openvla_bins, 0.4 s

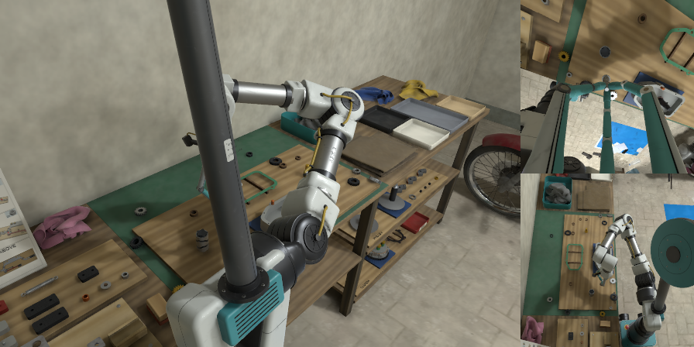R -104 74 1056, -2 80 61, 79 -36 50, 5, tips 0 -10 199, 7 4 199, -8 4 199. Base. Camera 872, 3 -83 -56

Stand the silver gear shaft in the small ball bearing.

130 127 130 128 128 128 0 128 128 128 128 128 128 128 128 128 104 43 136
